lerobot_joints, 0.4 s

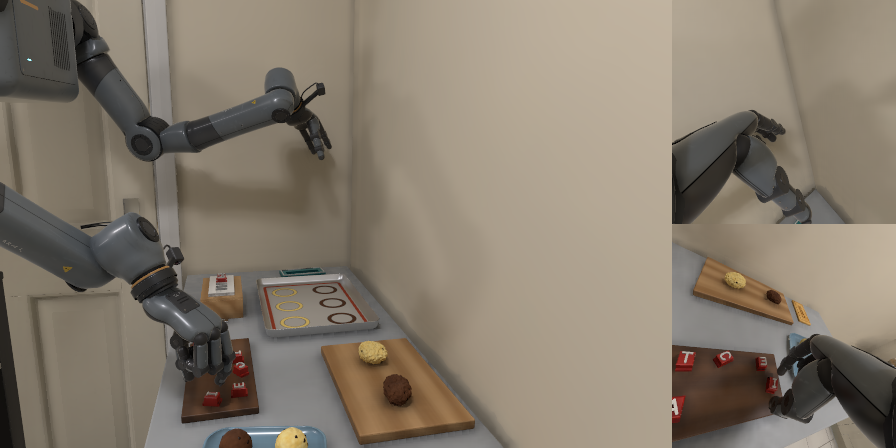R joints 8 58 -66 98 -11 -54 113, 428 -306 56, 0 0 -100, 87 -49 0, 18, tips 17 22 124, 26 71 125, 6 44 74, -13 40 67. L joints 26 11 -11 87 -31 -90 96, 658 322 353, 41 7 -91, -17 -97 -15, 96, tips 17 13 122, 29 -106 123, 6 -107 125, -18 -107 121. Torso joints 945. Camera 548 -963 418, 11 97 -20, 99 -11 1
{"right_j1.pos": 7.5, "right_j2.pos": 58.1, "right_j3.pos": -66.4, "right_j4.pos": 97.5, "right_j5.pos": -10.8, "right_j6.pos": -54.4, "right_j7.pos": 112.5, "right_grip.pos": 19, "right_thumb_x.pos": 17.1, "right_thumb_y.pos": 22.5, "right_thumb_z.pos": 123.5, "right_index_x.pos": 25.7, "right_index_y.pos": 70.6, "right_index_z.pos": 124.9, "right_middle_x.pos": 5.6, "right_middle_y.pos": 44.0, "right_middle_z.pos": 74.4, "right_ring_x.pos": -13.1, "right_ring_y.pos": 40.0, "right_ring_z.pos": 66.7, "left_j1.pos": 25.5, "left_j2.pos": 11.5, "left_j3.pos": -10.7, "left_j4.pos": 86.7, "left_j5.pos": -30.9, "left_j6.pos": -90.5, "left_j7.pos": 96.2, "left_grip.pos": 100, "left_thumb_x.pos": 16.9, "left_thumb_y.pos": 12.7, "left_thumb_z.pos": 122.0, "left_index_x.pos": 29.1, "left_index_y.pos": -106.0, "left_index_z.pos": 123.5, "left_middle_x.pos": 5.6, "left_middle_y.pos": -106.9, "left_middle_z.pos": 124.6, "left_ring_x.pos": -18.0, "left_ring_y.pos": -107.0, "left_ring_z.pos": 121.0, "t1.pos": 944.7}

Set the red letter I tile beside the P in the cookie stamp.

{"right_j1.pos": 9.0, "right_j2.pos": 55.4, "right_j3.pos": -66.6, "right_j4.pos": 91.6, "right_j5.pos": -11.1, "right_j6.pos": -51.0, "right_j7.pos": 111.6, "right_grip.pos": 19, "right_thumb_x.pos": 17.0, "right_thumb_y.pos": 22.0, "right_thumb_z.pos": 123.3, "right_index_x.pos": 25.7, "right_index_y.pos": 70.8, "right_index_z.pos": 125.0, "right_middle_x.pos": 5.6, "right_middle_y.pos": 44.2, "right_middle_z.pos": 73.7, "right_ring_x.pos": -13.1, "right_ring_y.pos": 40.0, "right_ring_z.pos": 66.8, "left_j1.pos": 25.5, "left_j2.pos": 11.5, "left_j3.pos": -10.7, "left_j4.pos": 86.9, "left_j5.pos": -30.9, "left_j6.pos": -90.5, "left_j7.pos": 96.1, "left_grip.pos": 100, "left_thumb_x.pos": 16.8, "left_thumb_y.pos": 12.6, "left_thumb_z.pos": 122.0, "left_index_x.pos": 29.1, "left_index_y.pos": -105.9, "left_index_z.pos": 123.5, "left_middle_x.pos": 5.6, "left_middle_y.pos": -106.9, "left_middle_z.pos": 124.6, "left_ring_x.pos": -18.0, "left_ring_y.pos": -107.0, "left_ring_z.pos": 121.0, "t1.pos": 944.6}
